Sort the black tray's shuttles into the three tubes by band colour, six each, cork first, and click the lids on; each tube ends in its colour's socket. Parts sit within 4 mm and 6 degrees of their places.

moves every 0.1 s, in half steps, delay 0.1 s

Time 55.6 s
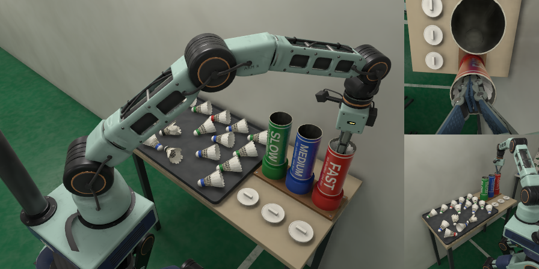C540 R587657405500600500541500591000e501573391

hold
R500504500
R500504500
R500504500
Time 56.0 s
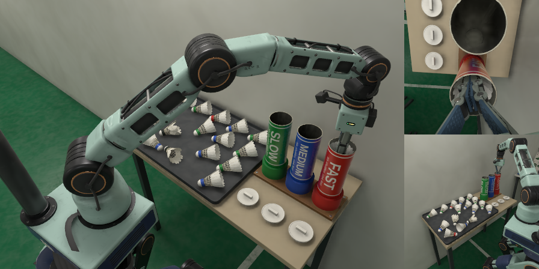C540 R586658405500600500541500591000e501573391

R500502500
R500502500
R500502500
R500504500
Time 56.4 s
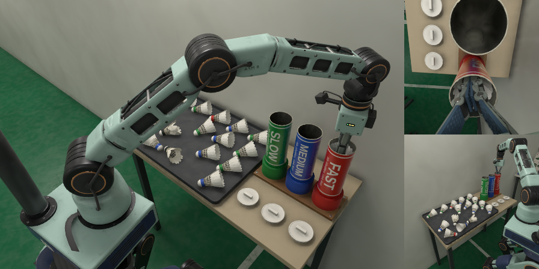C540 R586659405500600500541500591000e501573391

hold
R500504500
hold
R500502500
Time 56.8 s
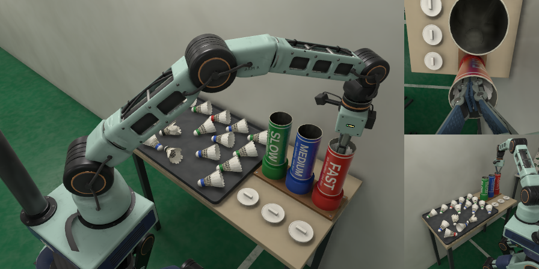C540 R587659405500600500541500591000e501573391

R500502500
hold
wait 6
R500504500
R500506500
